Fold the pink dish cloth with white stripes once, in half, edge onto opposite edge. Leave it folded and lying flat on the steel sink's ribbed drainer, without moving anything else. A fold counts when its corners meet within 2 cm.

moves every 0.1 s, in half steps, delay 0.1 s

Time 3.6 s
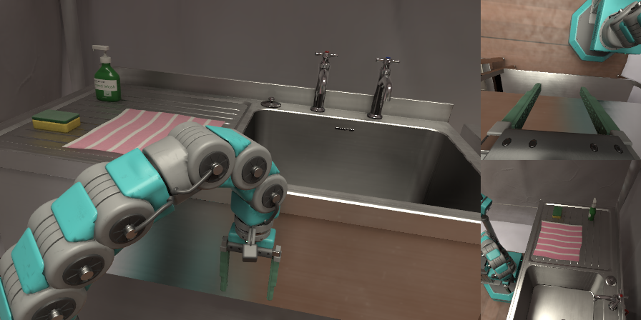C525 R512639389500600500402500519080e462570356

hold
R500496500
R500484500e500484500
R500468500e500466500
R500456500e500456500
R500446500e500454502
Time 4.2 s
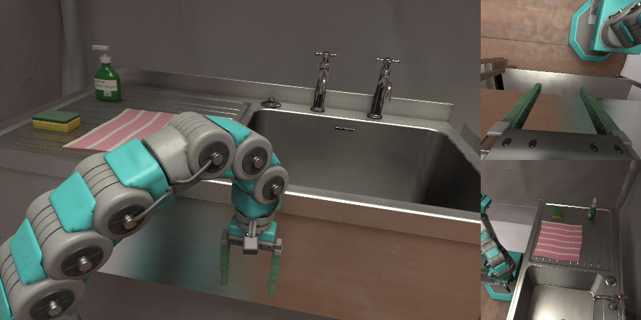C525 R512634389500600500402500519080e462566356

R500448502e500456502
R500458502e500458500
R500460500e500458500
R500456498e500458500
R500458500e500460500
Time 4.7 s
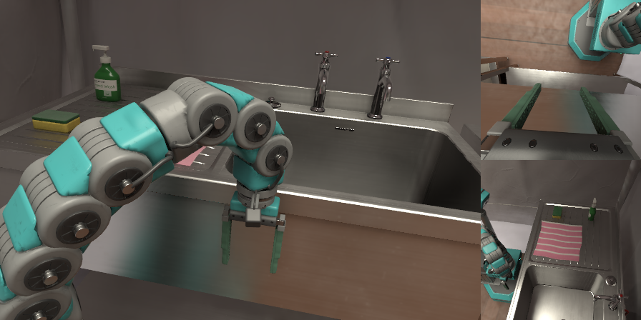C525 R512619389500600500402500519080e462552356

R500460500e500460500
R500466500e500462498
R500480500e500470498
hold
hold
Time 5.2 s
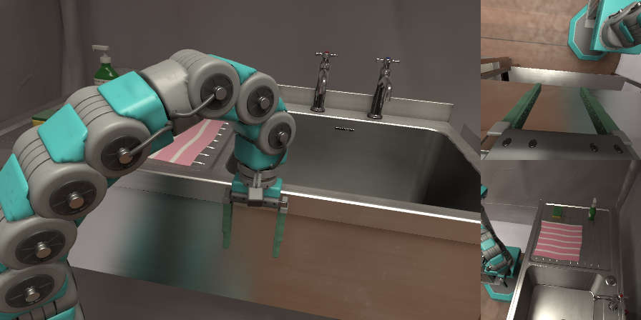C525 R512613389500600500402500519080e462544356

hold
hold
hold
hold
Re507502490
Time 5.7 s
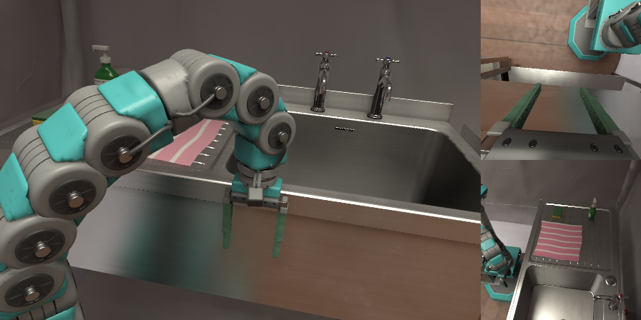C525 R512613389500600500402500519080e462544356

hold
Re511504485
R500496500500502500477
R500484500504506498500
R500472500508512496500
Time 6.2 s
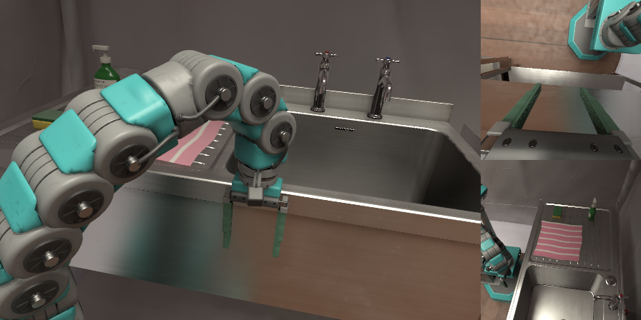C525 R512612389500600501402500520080e464544353

R498458500514520493500
R498446502516526491500
R498440500517528489500
R500440500517528489500
R498440500517528489500
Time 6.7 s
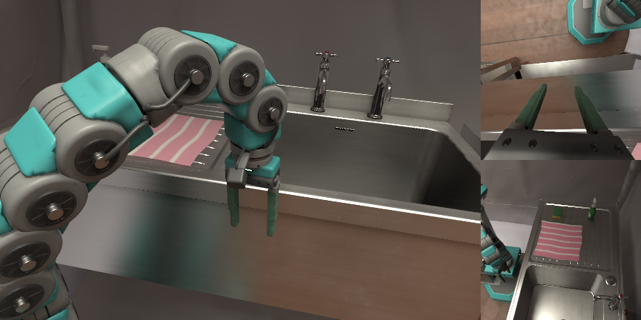C525 R512599389510599513409504541057e457542348

R500440502518528491500
R502440502520528491500
R502440502519528489500
R500440500517528489500
R496440504517526489500
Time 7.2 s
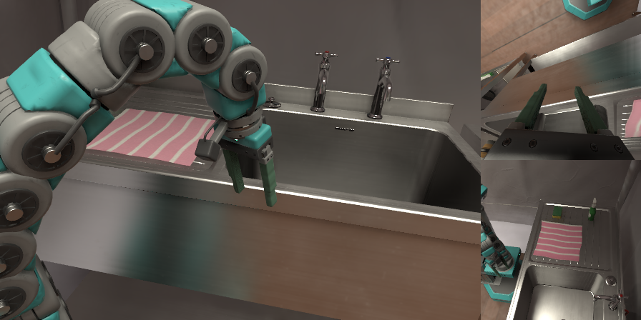C525 R511580389526593526425503566057e446538343

R477450525516518491500
R454462547514508493500
R435480566510496495500e460500500
R428494574504488498500e476504495
R424502576502484498500e484502499
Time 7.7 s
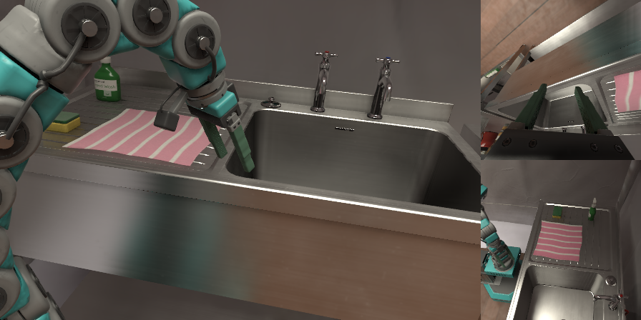C525 R500572400533588533429500571057e437537343

R422502576502482500500e486502505
R422502576502482500500
R424500576504482500500
R424500576504482500500e483500523
R422500576504482500500e489500525
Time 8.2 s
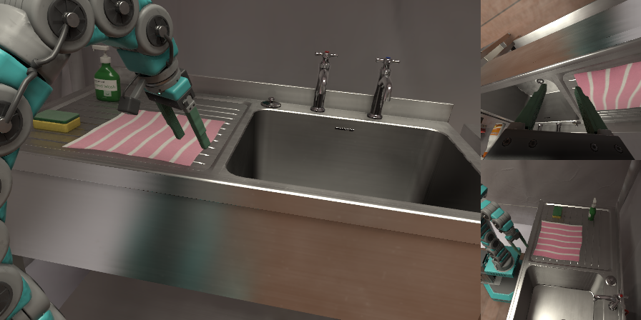C525 R477572423529587540419500558057e430537348

R422502578502482500500e488500531
R424504578502482500500
R426510578502482500500
R424514578500482502500
R424514576500482502500
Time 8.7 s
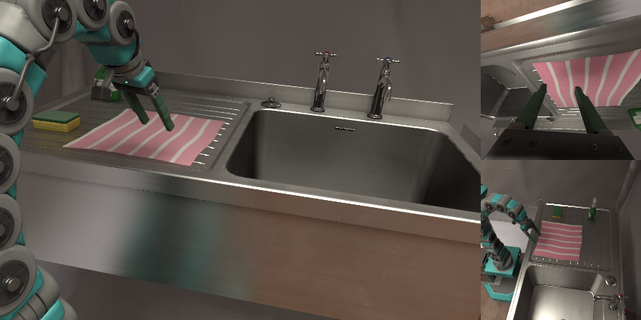C525 R456574444523586545411501545057e425537360

R424514576500482502500
R424516574500482502500
R426516576500482502500
R424514576500482502500
R426514574500482502500
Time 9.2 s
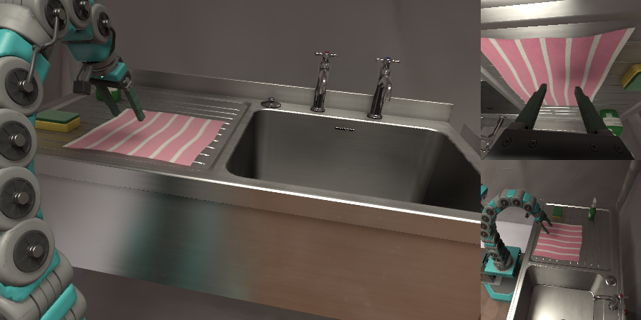C525 R437577462516587547405501532057e421539372

R434514568500484502500
R443510557502486500500
R460508540502490500500
R475506525500492502500
R491500511
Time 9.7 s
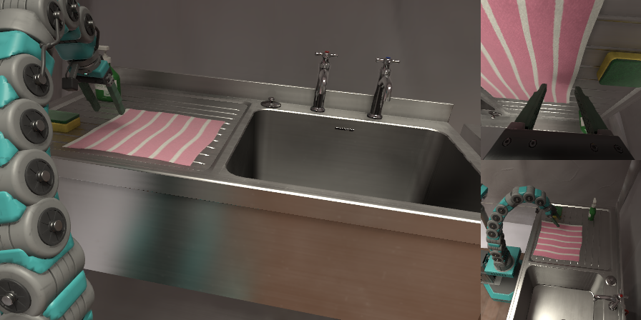C525 R421580478511587548402501520057e417542389

hold
hold
hold
hold
R502498498
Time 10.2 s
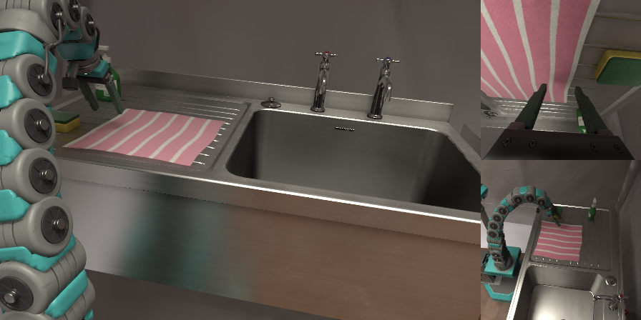C525 R421580478510587548402500520057e417542389

hold
hold
R506510502
R508522506496500500500
R510530507494500500500
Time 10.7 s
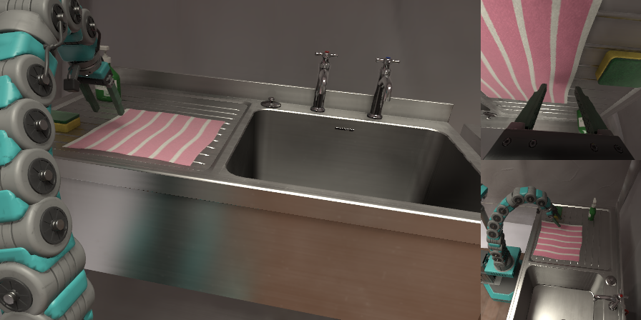C525 R421582479510588547402500520057e417542390

R513534509494500502500
R510532507496500502500
R508526508496500500500
R506518506
R504512504498500500500
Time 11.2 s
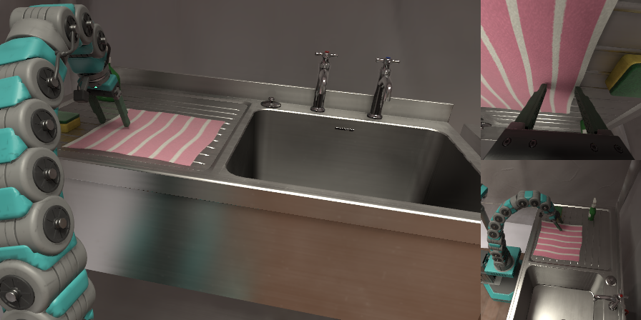C525 R424590481509590543402500519057e419543392

hold
R502502498
hold
hold
R508502498500500500490
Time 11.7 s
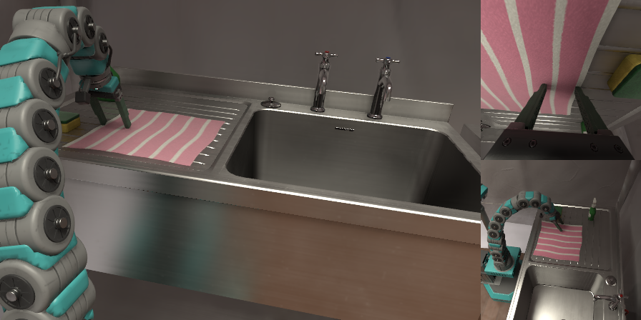C525 R424591482509590543402500519057e419544393

R514502497500500500490
R516502495498500500490
R516502495
R516502495
R516502495500500498490
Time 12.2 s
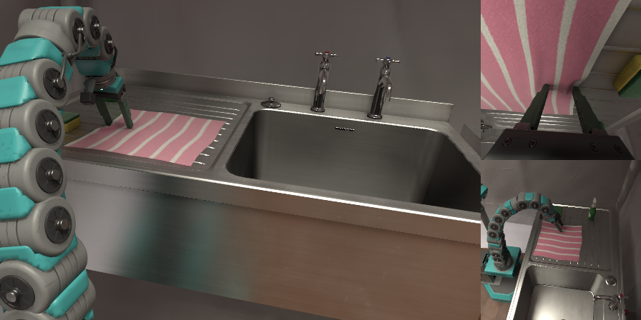C525 R427591481508590543402500519047e421543393

R518502495500500498490
R518502497500500500490
R512502497500500500490
R506502498498500500490
R502502498498500500490
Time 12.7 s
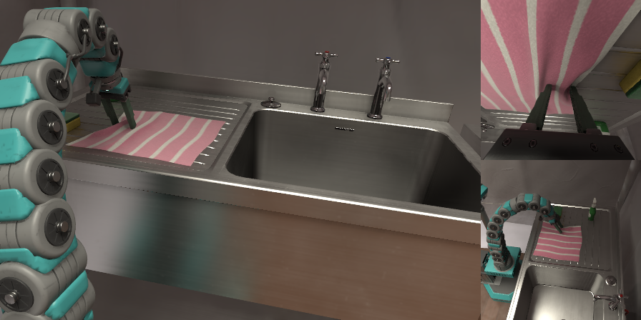C525 R430591481508590543402500519037e422543392

R502502498500500500490
R504502498500500498490
R504502498500500498490
R502502498500500500490
R502502498498502500490
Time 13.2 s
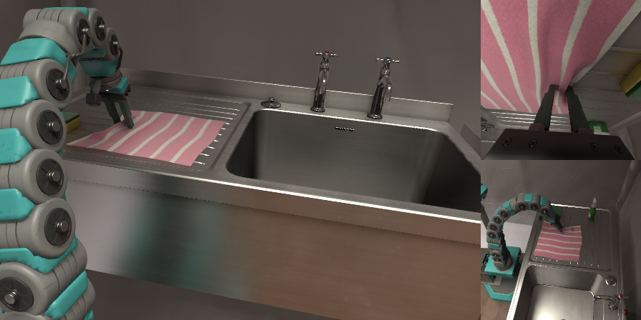C525 R430591481508590543402500519017e422543392

R504502498498502500491
R504502498500500500491
R502502498500500500491
R502502498500500500494
hold
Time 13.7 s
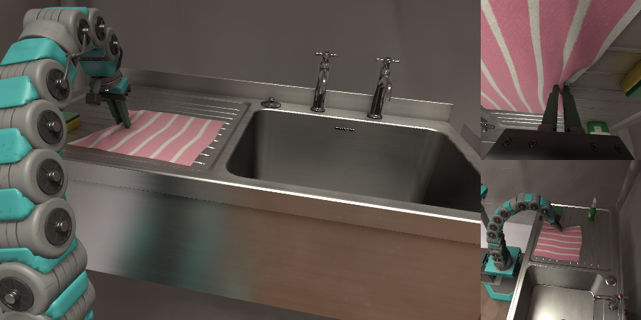C525 R430591481508590543402500519008e422543392

hold
hold
hold
hold
R510492497
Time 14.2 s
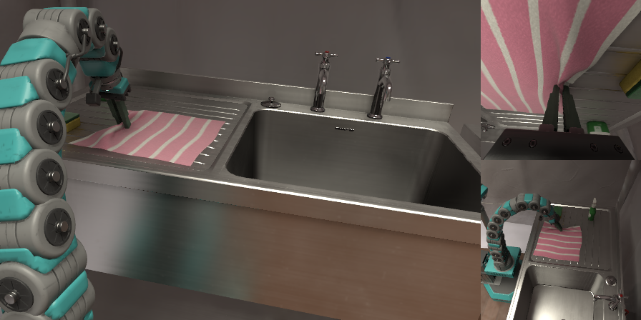C525 R430591480508590543402500519007e422543392

R522476495502500500500
R536456492506500498500
R547438489510500497500
R557434489512500497500
R565440486512500497500
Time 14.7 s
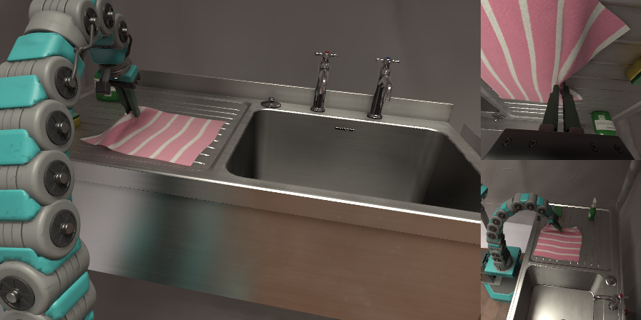C525 R440578479510587549402500519007e428540389

R571456486510500497500
R579476484
R581500484500500500500
R579524484496500500500
R569544486496500500500
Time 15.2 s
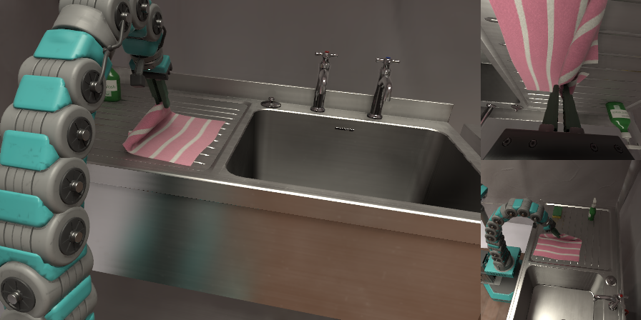C525 R460575475510585551402500519007e440539385

R555556487494502500500
R537554488
R526540493498500500500
R514522495
hold
